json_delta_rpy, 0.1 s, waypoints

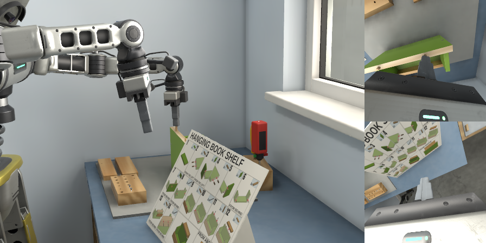R 480 -330 350, 18 0 -98, 0 -100 0, 0. L 542 363 201, 2 0 -100, 30 96 1, 0. Base. Camera 550 -1457 613, 1 98 -22, 100 -1 -3

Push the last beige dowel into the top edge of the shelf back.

{"right": {"position": {"x": 1.5, "y": 0.3, "z": 0.0}, "rotation": {"roll": -0.1, "pitch": 0.1, "yaw": 0.0}}, "left": {"position": {"x": -6.3, "y": -0.1, "z": -34.5}, "rotation": {"roll": -0.3, "pitch": 0.6, "yaw": -0.4}}}
